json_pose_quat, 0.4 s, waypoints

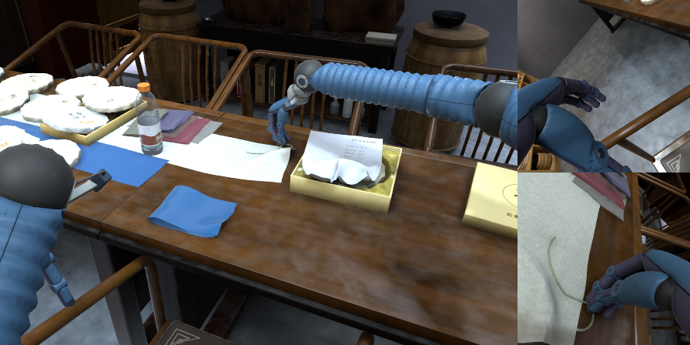R 690 -913 16, -10 5 -99, 92 -37 -11, 0, tips 14 39 143, 23 47 143, 6 44 143, -10 42 138. L 776 -96 181, 0 0 -100, -100 0 0, 116, tips 15 27 139, 23 -111 142, 6 -111 142, -11 -111 137. Camera 312 160 652, 33 -77 -55, -92 -39 0
{"right": {"position": [0.690, -0.913, 0.016], "rotation": [0.049, -0.827, -0.560, 0.030], "gripper": 0.000, "thumb": [0.014, 0.039, 0.143], "index": [0.023, 0.047, 0.143], "middle": [0.006, 0.044, 0.143], "ring": [-0.010, 0.042, 0.138]}, "left": {"position": [0.776, -0.096, 0.181], "rotation": [0.000, 0.707, -0.707, -0.001], "gripper": 0.116, "thumb": [0.015, 0.027, 0.139], "index": [0.023, -0.111, 0.142], "middle": [0.006, -0.111, 0.142], "ring": [-0.011, -0.111, 0.137]}}

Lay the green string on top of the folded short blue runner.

{"right": {"position": [0.687, -0.914, 0.015], "rotation": [0.048, -0.779, -0.624, 0.034], "thumb": [0.015, 0.045, 0.142], "index": [0.022, 0.043, 0.141], "middle": [0.006, 0.042, 0.142]}}
